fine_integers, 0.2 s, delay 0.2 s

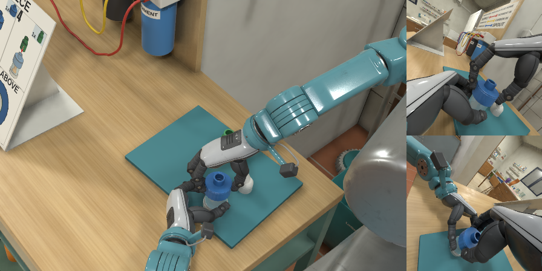R 448 -13 80, 0 0 -100, 64 76 0, 43, tips 14 15 124, 22 72 125, 4 73 125. L 452 -14 39, 0 -94 -34, -100 0 0, 36, tips 15 -19 125, 21 -69 125, 4 -72 125. Base. Camera -41 490 993, 49 -45 -74, -61 -79 8
44843,-1295,7972,10779,29492,45,4303,1379,1472,12420,2157,7234,12501,405,7317,12485,45175,-1371,3894,14613,-14676,10248,3598,1506,-1925,12469,2089,-6870,12538,409,-7174,12536,0,0,0

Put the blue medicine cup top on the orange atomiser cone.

45025,-1342,7566,15285,27424,69,2815,1656,3627,12032,2082,6080,12281,472,6683,12344,45206,-1381,3839,14631,-14637,10213,2104,1752,-4007,12056,2037,-5612,12217,403,-6330,12322,2,-6,0
